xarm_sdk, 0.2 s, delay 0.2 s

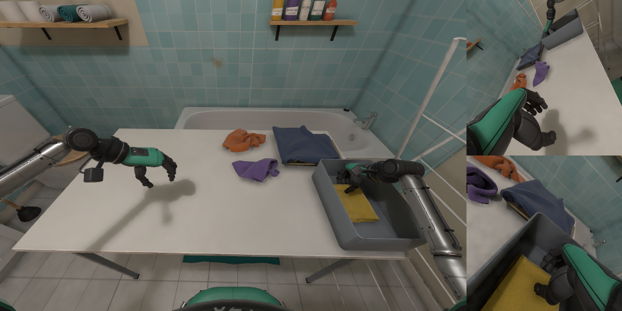R 478 -437 41, -8 0 -100, 100 -1 -8, 33, tips 15 22 124, 21 70 125, 4 71 125, -14 72 123, -28 73 110. L 416 229 160, -1 -1 -100, -46 89 0, 47, tips 15 -16 125, 21 -78 125, 4 -78 125, -12 -78 122, -28 -80 109. Base. Head 0 41. Camera 109 0 573, 71 0 -70, 0 -100 0
right.set_servo_cartesian([477.6, -437.3, 41.3, -175.3, 0.0, 89.5])
right.set_gripper_position(293)
right.move_thumb(15.1, 22.4, 124.0)
right.move_index(20.8, 70.5, 125.4)
right.move_middle(3.8, 70.6, 125.3)
right.move_ring(-13.6, 71.7, 122.8)
right.move_little(-28.4, 73.3, 109.7)
left.set_servo_cartesian([415.5, 228.5, 160.0, -180.0, -0.7, -152.4])
left.set_gripper_position(416)
left.move_thumb(15.4, -15.9, 124.6)
left.move_index(21.1, -77.9, 125.5)
left.move_middle(3.9, -77.9, 125.2)
left.move_ring(-12.2, -78.1, 121.9)
left.move_little(-27.8, -80.3, 109.4)
base.move(0.0, 0.0, 0.0)
head.move(-0.1, 41.3)

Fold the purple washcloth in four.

right.set_servo_cartesian([482.7, -437.3, 42.1, -178.1, 0.0, 89.5])
right.set_gripper_position(360)
right.move_thumb(15.3, 19.2, 124.1)
right.move_index(21.3, 75.2, 124.9)
right.move_middle(3.7, 74.5, 124.8)
right.move_ring(-12.6, 74.3, 121.8)
right.move_little(-27.7, 76.4, 109.0)
left.set_servo_cartesian([415.6, 228.7, 160.0, -180.0, -0.7, -152.4])
left.move_thumb(15.3, -15.5, 124.3)
left.move_index(21.1, -78.7, 125.1)
left.move_middle(4.1, -78.3, 125.3)
left.move_ring(-13.0, -77.7, 121.8)
left.move_little(-27.7, -80.3, 109.3)
base.move(0.0, 0.1, 0.0)
